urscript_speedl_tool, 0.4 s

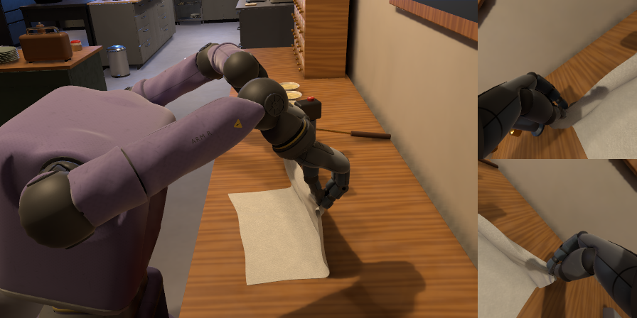R 117 365 570, 1 100 0, 99 -1 14, 0, tips 18 36 106, 26 41 107, 7 41 107. L 94 386 806, 1 100 -1, -99 1 -14, 0, tips 16 -33 106, 26 -42 107, 7 -42 107. Camera 509, -3 45 89, 100 6 0

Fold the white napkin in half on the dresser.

speedl(in_tool([0.002, -0.121, 0.078, -0.01, 0.00, 0.02]), a=5) # right
rq_move(255) # right
set_thumb([0.000, 0.000, 0.000]) # right
set_index([0.000, 0.000, 0.000]) # right
set_middle([0.000, 0.000, 0.000]) # right
speedl(in_tool([-0.006, 0.115, 0.064, -0.01, 0.00, 0.02]), a=5) # left
rq_move(255) # left
set_thumb([0.000, 0.000, 0.000]) # left
set_index([0.000, 0.000, 0.000]) # left
set_middle([0.000, 0.000, 0.000]) # left
